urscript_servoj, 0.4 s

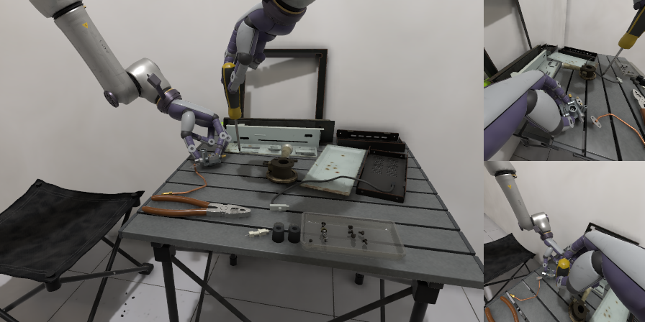R joints 8 63 98 -108 -31 56, 563 -61 212, -20 32 -92, 61 78 14, 19, tips 14 32 137, 24 68 138, 5 68 138, -11 28 71. L joints 17 95 62 -111 -35 83, 601 62 23, -30 -55 -78, -88 48 0, 30, tips 17 -29 136, 24 -73 137, 6 -79 137, -11 -28 70. Camera 145 -487 320, 66 63 -40, 69 -72 -1
servoj([0.1436, 1.0954, 1.7087, -1.8833, -0.5355, 0.9758]) # right
rq_move(208) # right
set_thumb([0.014, 0.032, 0.137]) # right
set_index([0.024, 0.068, 0.138]) # right
set_middle([0.005, 0.068, 0.138]) # right
set_ring([-0.011, 0.028, 0.071]) # right
servoj([0.2967, 1.6512, 1.0763, -1.9454, -0.6067, 1.4445]) # left
rq_move(181) # left
set_thumb([0.017, -0.029, 0.136]) # left
set_index([0.024, -0.073, 0.137]) # left
set_middle([0.006, -0.079, 0.137]) # left
set_ring([-0.011, -0.028, 0.070]) # left

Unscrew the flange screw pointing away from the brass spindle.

servoj([0.0882, 1.0634, 1.8527, -1.3010, -0.5277, 0.7618]) # right
rq_move(244) # right
set_thumb([0.015, 0.048, 0.132]) # right
set_index([0.024, 0.061, 0.136]) # right
set_middle([0.005, 0.059, 0.134]) # right
servoj([0.2976, 1.6609, 1.0702, -1.9456, -0.6037, 1.4420]) # left
rq_move(218) # left
set_thumb([0.014, -0.049, 0.130]) # left
set_index([0.025, -0.068, 0.136]) # left
set_middle([0.004, -0.062, 0.131]) # left
set_ring([-0.011, -0.028, 0.071]) # left
